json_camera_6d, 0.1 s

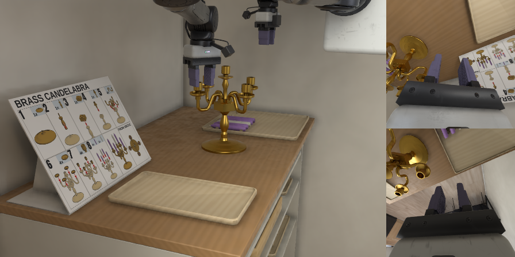R 269 -321 1565, 0 97 26, 60 -21 77, 28. L 24 -134 1219, -1 96 27, -85 13 -51, 38. Base. Camera 1321, 1 -97 -26
{"right": {"position": [0.269, -0.321, 1.565], "rotation": [-0.796, -0.156, 0.584, 0.605, -0.206, 0.769], "gripper": 0.028}, "left": {"position": [0.024, -0.134, 1.219], "rotation": [0.522, 0.238, -0.819, -0.853, 0.129, -0.506], "gripper": 0.038}, "base": [0.000, 0.000, 0.000]}

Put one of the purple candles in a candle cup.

{"right": {"position": [0.269, -0.320, 1.564], "rotation": [-0.796, -0.157, 0.584, 0.605, -0.205, 0.770], "gripper": 0.028}, "left": {"position": [0.024, -0.134, 1.219], "rotation": [0.522, 0.236, -0.820, -0.853, 0.128, -0.506], "gripper": 0.038}, "base": [0.001, -0.006, 0.118]}
